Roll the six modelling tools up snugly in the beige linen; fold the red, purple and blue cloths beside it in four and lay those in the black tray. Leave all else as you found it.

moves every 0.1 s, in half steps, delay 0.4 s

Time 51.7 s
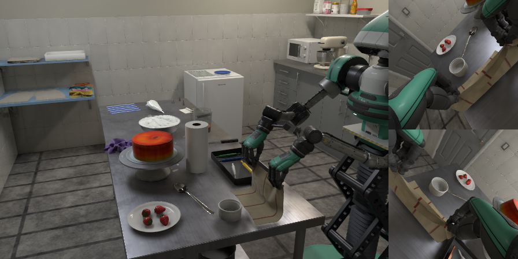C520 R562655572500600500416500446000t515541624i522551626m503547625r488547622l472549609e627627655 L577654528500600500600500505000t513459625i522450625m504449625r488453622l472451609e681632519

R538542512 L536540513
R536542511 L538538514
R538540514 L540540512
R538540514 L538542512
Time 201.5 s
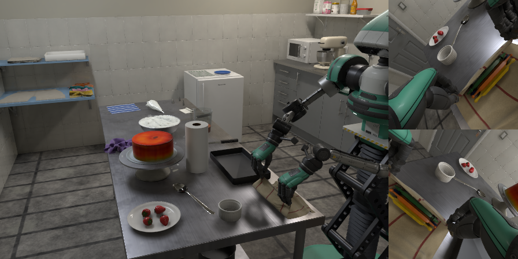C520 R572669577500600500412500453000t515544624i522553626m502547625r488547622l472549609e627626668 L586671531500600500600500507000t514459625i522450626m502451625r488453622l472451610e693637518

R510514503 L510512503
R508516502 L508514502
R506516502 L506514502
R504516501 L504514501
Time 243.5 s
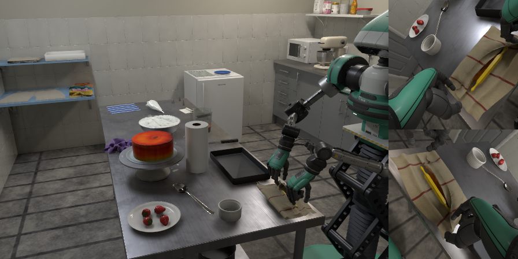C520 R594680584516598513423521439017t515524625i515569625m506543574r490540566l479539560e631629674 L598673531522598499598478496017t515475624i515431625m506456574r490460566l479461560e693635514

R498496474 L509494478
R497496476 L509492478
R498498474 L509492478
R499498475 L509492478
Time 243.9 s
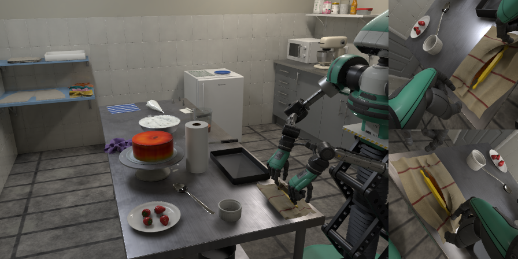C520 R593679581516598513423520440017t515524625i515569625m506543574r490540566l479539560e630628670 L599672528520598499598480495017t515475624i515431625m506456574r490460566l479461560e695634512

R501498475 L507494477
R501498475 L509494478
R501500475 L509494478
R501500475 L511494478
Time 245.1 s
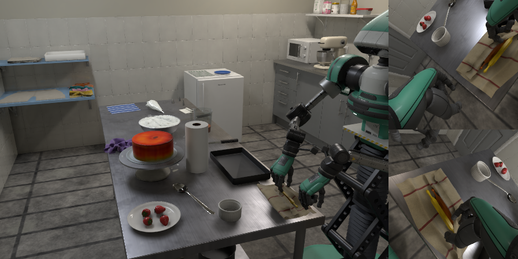C520 R593678565516598513423520440017t515524625i515569625m506543574r490540566l479539560e629628655 L605668514520598499598480495017t515475624i515431625m506456574r490460566l479461560e701631506

R506500487 L505498485
hold
R501500498
hold
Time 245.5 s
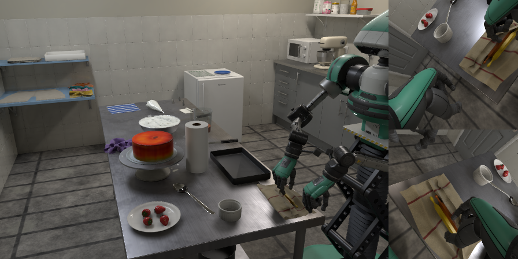C520 R595678560516598513423520440017t515524625i515569625m506543574r490540566l479539560e629628651 L607669509520598499598480495017t515475624i515431625m506456574r490460566l479461560e703630504

hold
R499494502
R499486504 L499498504
R498478508501500498500 L498498506500498500500
R496474513 L497498510
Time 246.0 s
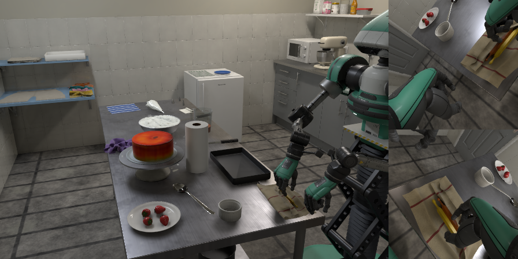C520 R595678559516598513423520440017t515524625i515569625m506543574r490540566l479539560e630628650 L607668508520598499598480495017t515475624i515431625m506456574r490460566l479461560e704630504

R488478524 L492502520
R483486534e488492532 L484504533
R477496547 L477508545
R473498554 L473510554
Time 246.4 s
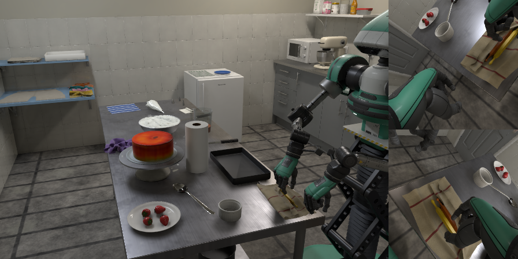C520 R595675560516598513423521440017t515524625i515569625m506543574r490540566l479539560e629627651 L607668509521598499598479495017t515475624i515431625m506456574r490460566l479461560e703630504

R470500556 L472510556
R469498553 L473508554
R476498543 L478508543
R484498531 L484504531
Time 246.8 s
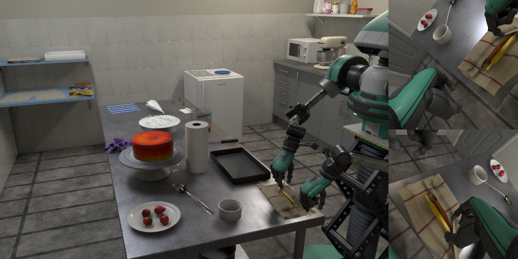C520 R591673568516598513423521440017t515524625i515569625m506543574r490540566l479539560e627626659 L603670516521598499598479495017t515475624i515431625m506456574r490460566l479461560e699632508

R493498517 L493502517
hold
R500500500
hold
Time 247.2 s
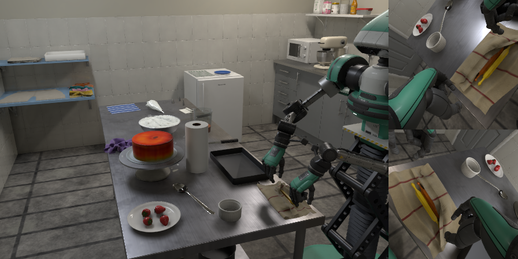C520 R585672578516598513423521440017t515524625i515569625m506543574r490540566l479539560e627626666 L598672526521598499598479496017t515475624i515431625m506456574r490460566l479461560e693634512

R501500498 L501500498
R502504494500498500500 L502498492
R502508488 L505498485
R505514478 L507496477
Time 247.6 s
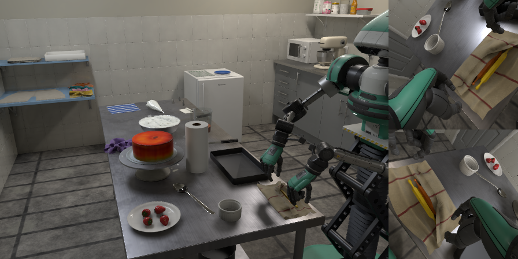C520 R585672579516598513423521440017t515524625i515569625m506543574r490540566l479539560e627625667 L597672528521598499598479496017t515475624i515431625m506456574r490460566l479461560e693634512

R505516472 L508494473498500499500
R504516474 L508494475
R505516478 L508494480
R506514481 L507496485
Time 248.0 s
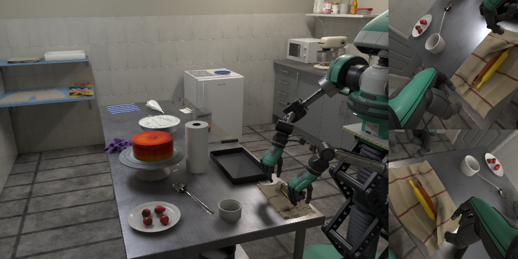C520 R585673577516598513424521439017t515524625i515569625m506543574r490540566l479539560e627626665 L598671526521598499598479495017t515475624i515431625m506456574r490460566l479461560e694633511

R509510484 L506496487
R509506484 L507496485
R511504485 L508496481
R512502483 L508496481
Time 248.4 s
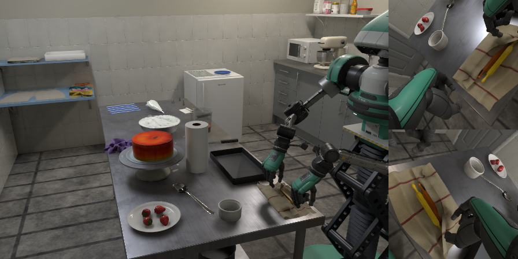C520 R586677572517598513424521439017t515524625i515569625m506543574r490540566l479539560e627627660 L600670521521598498598479496017t515475624i515431625m506456574r490460566l479461560e696632509

R512500483 L508496481
R510500482 L508496481
R510500482 L508496480
R508500480 L508496481
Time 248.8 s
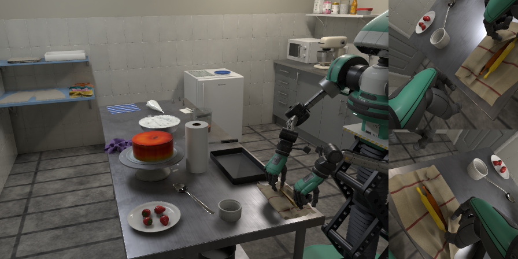C520 R588678569516598513423521439017t515524625i515569625m506543574r490540566l479539560e628627657 L601670517521598498598479496017t515475624i515431625m506456574r490460566l479461560e697632508

R507498479 L507496483
R504498480 L509496484
R505500478 L510496482
R505500478 L510498482
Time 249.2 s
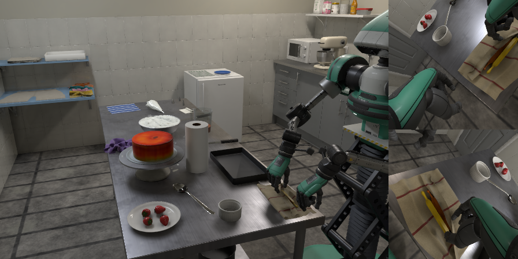C520 R590679565516598513423521439017t515524625i515569625m506543574r490540566l479539560e628628654 L603669513521598498598479496017t515475624i515431625m506456574r490460566l479461560e699631506

R507500479 L508498481
R506500481 L508498480
R503500482i500501501 L508498480
R503500484 L507498483
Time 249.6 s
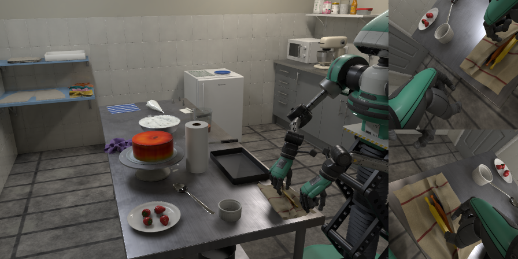C520 R591679560516598513424521439017t515524625i515569625m506543574r490540566l479539560e629627649 L605668510521598498598479496017t515475624i515431625m506456574r490460566l479461560e701630505

R504500489 L505498489
L504500495
R501502498
hold
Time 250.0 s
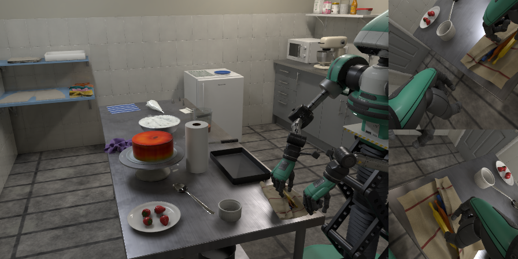C520 R592678556516598513423521439017t515524625i515569625m506543574r490540566l479539560e629627646 L606668506521598498598479496017t515475624i515431625m506456574r490460566l479461560e703629503

Ri500501500
hold
hold
R499500504
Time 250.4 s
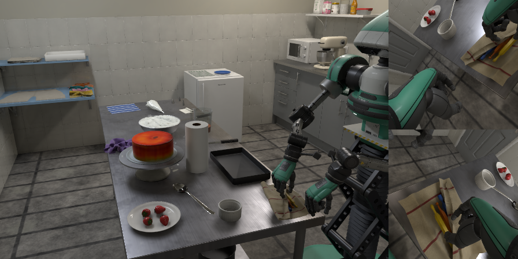C520 R592678555516598513423521439017t515524625i515569626m506543574r490540566l479539560e629627645 L607668505521598498598479496017t515475624i515431625m506456574r490460566l479461560e703629503

R498502506
R497502510
R496500511
R496500513
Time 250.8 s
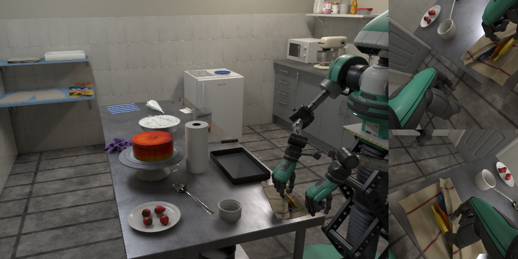C520 R592678555516598513423521439017t515524625i515569626m506543574r490540566l479539560e629627645 L607668505521598498598479496017t515475624i515431625m506456574r490460566l479461560e703629503

R496502513
R496502511i499501500
R497500510
R497500510
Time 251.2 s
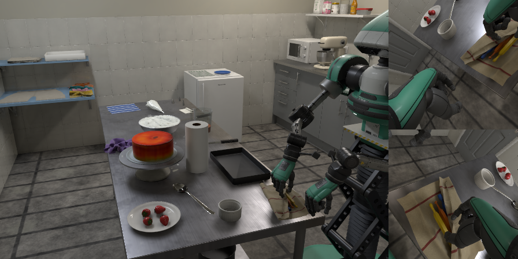C520 R592678557516598513423521439017t515524625i515569626m506543574r490540566l479539560e629627647 L607668505521598498598479496017t515475624i515431625m506456574r490460566l479461560e703629503

R496500507
hold
hold
Ri500502500
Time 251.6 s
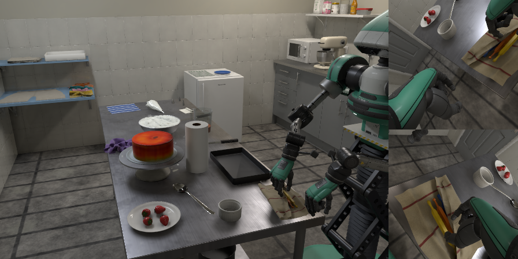C520 R591678559516598513423521439017t515524625i515569625m506543574r490540566l479539560e629627649 L607668505521598498598479496017t515475624i515431625m506456574r490460566l479461560e703629503

hold
hold
hold
hold
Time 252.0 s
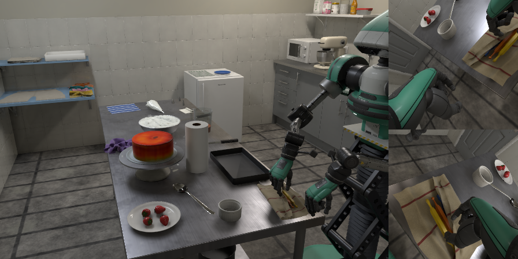C520 R591678560516598513423521439017t515524625i515569625m506543574r490540566l479539560e629627649 L607668505521598498598479496017t515475624i515431625m506456574r490460566l479461560e703629503

R500498500t500504500i499498500
R500496500t500506500i500496500
Rt500506500i500495500
R498498499t500506500i500495500
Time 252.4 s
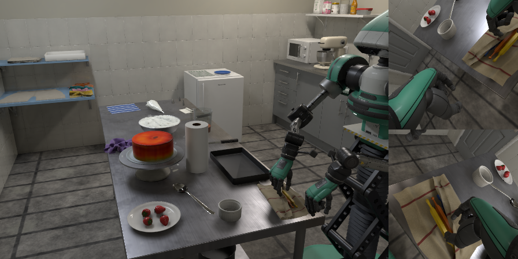C520 R590678560516598513423521439018t515524625i515570625m506543575r490540566l479539560e629627649 L607668505521598498598479496017t515475624i515431625m506456574r490460566l479461560e703629503

Rt500505500i500495500
R499498497t500505500i500495500
Rt500505500i500495500
R498500499t500506500i501494500
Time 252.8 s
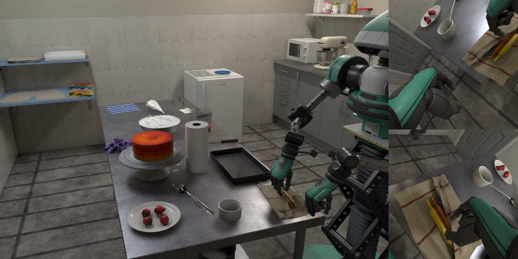C520 R590678560516598513423521439010t515530625i515566625m506543574r490540566l479539560e629627649 L607668505521598498598479496017t515475624i515431625m506456574r490460566l479461560e703629503

Rt500506500i501494500
Rt500506500i501494500
Rt500507500i500494500
Ri501494499
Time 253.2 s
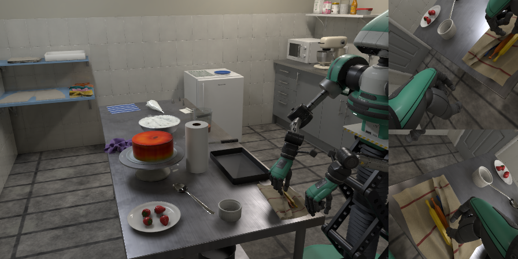C520 R590678559516598513423521439001t515536625i515560626m506543574r490540566l479539560e629627649 L607668505521598498598479496017t515475624i515431625m506456574r490460566l479461560e703629503

Rt500506499i501493498
Rt501506498i501496499
Rt502519493i503485494m500500498r500501499l500500499
Rt503531487i505473487m500500497r500500497l500500497
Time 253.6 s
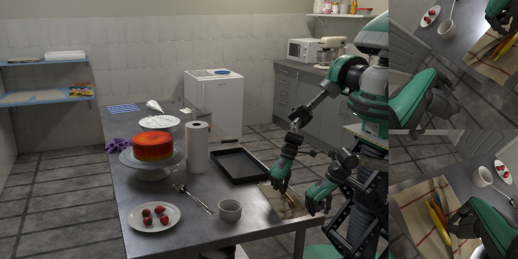C520 R590678559516598513423521439000t515542625i516555626m506543574r490540566l479539560e629627649 L607668505521598498598479496017t515475624i515431625m506456574r490460566l479461560e703629503

Rt505538481i507464480m500500497
Ri505465480m500500497r500500497l501500497
Rm500500497r500500497l501501498
Rr500500497l501501498
Rt509535482m501500497r500500497l500500498
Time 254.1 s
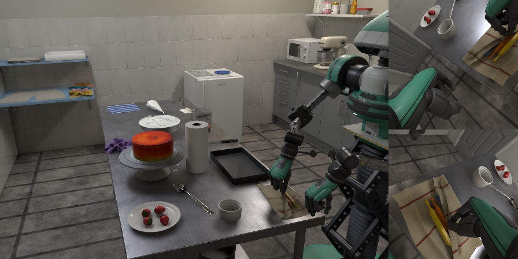C520 R590678559516598513423521439000t513546625i518553626m506543572r490540564l479539558e629627649 L607668505521598498598479496017t515475624i515431625m506456574r490460566l479461560e703629503

Rr500500497l500500498
Rt509534482m500500497l500500498
R502500501m500500497r499501498l500501498
R506502502
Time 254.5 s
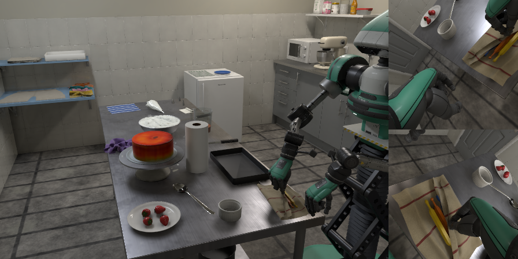C520 R590678559516598513423521439000t510547624i517552626m506545570r491540560l479540555e629627649 L607668505521598498598479496017t515475624i515431625m506456574r490460566l479461560e703629503

R510502503m500500497l500501499
R511502504r500501499l500501499
R513500506t511529485i505476485m500500497
R513500506i504479486r500502499
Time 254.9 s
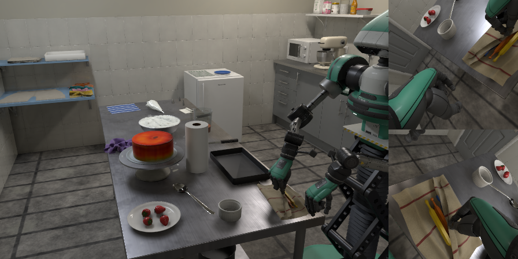C520 R590678559516598513423521439000t510548624i517552626m506546569r490540558l479540552e629627649 L607668505521598498598479496017t515475624i515431625m506456574r490460566l479461560e703629503

R511500504
R508500502
hold
Ri504480487
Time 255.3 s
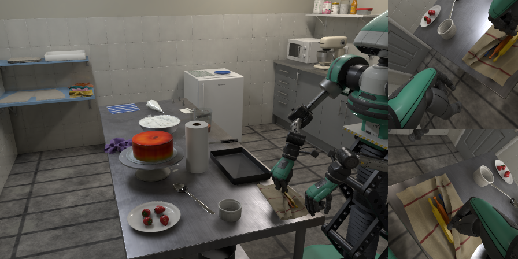C520 R592679560516598513423521439000t508553622i519541622m506548567r490541557l478542551e629628651 L607668505521598498598479496017t515475624i515431625m506456574r490460566l479461560e703629503

hold
hold
hold
hold
